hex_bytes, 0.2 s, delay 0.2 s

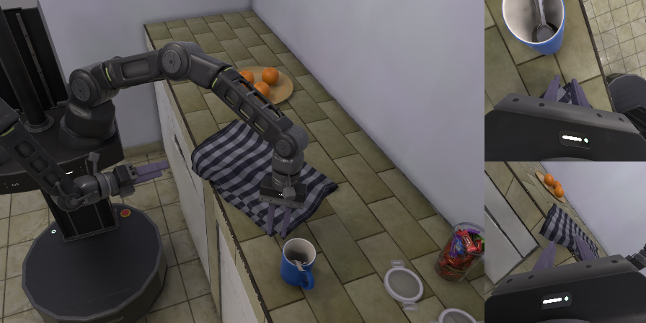R -221 807 794, 76 24 60, 47 -84 -26, 46. L 110 839 608, -5 97 -23, -97 0 23, 26. Camera 879, 2 70 72, 100 -2 0

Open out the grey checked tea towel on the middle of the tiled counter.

8008008008008008009507F380686780F7F7815FFF
